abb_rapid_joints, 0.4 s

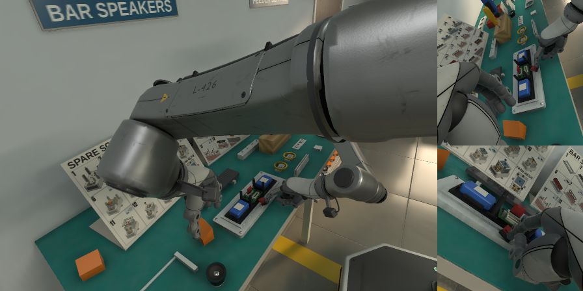R joints 66 -7 -103 89 21 -107 131, 477 203 14, 26 -6 -96, 94 -21 27, 0, tips 27 85 102, 30 113 133, 6 44 70, -10 41 63. L joints 84 89 -96 88 144 -63 -81, 567 486 218, 0 0 -100, -21 98 0, 66, tips 12 -10 134, 26 -92 135, 7 -92 135, -11 -44 71. Torso joints 705. Base. Camera 347 744 565, 48 -73 -49, -86 -49 -11
T_ROB_R: MoveAbsJ [66.0,-7.0,-103.2,88.8,20.8,-107.1,131.0], vmax, fine, tool0;
T_ROB_R: g_MoveTo 0.0;
T_ROB_R: Set_thumb [27.2,85.3,101.8];
T_ROB_R: Set_index [30.5,112.7,132.7];
T_ROB_R: Set_middle [5.5,43.9,70.1];
T_ROB_R: Set_ring [-10.4,40.8,63.3];
T_ROB_L: MoveAbsJ [83.6,89.3,-95.7,88.3,143.8,-62.7,-80.6], vmax, fine, tool0;
T_ROB_L: g_MoveTo 66.2;
T_ROB_L: Set_thumb [11.9,-9.7,133.6];
T_ROB_L: Set_index [25.7,-92.0,135.1];
T_ROB_L: Set_middle [6.7,-92.3,135.4];
T_ROB_L: Set_ring [-10.6,-43.7,71.3];
Set_torso [704.7];
Set_base [0.0,0.0,0.0];

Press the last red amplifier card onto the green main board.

T_ROB_R: MoveAbsJ [64.6,-13.3,-105.0,78.1,20.6,-112.0,133.8], vmax, fine, tool0;
T_ROB_R: Set_thumb [27.4,85.7,102.4];
T_ROB_R: Set_index [31.4,117.6,131.3];
T_ROB_R: Set_middle [5.6,43.6,69.4];
T_ROB_R: Set_ring [-10.4,40.8,63.2];
T_ROB_L: MoveAbsJ [83.6,89.4,-95.7,88.3,143.7,-62.7,-80.6], vmax, fine, tool0;
T_ROB_L: g_MoveTo 66.4;
T_ROB_L: Set_thumb [12.2,-9.8,133.6];
T_ROB_L: Set_index [25.7,-91.6,135.1];
T_ROB_L: Set_middle [6.6,-92.5,135.4];
T_ROB_L: Set_ring [-10.5,-43.7,71.4];
Set_base [0.0,-0.2,0.0];
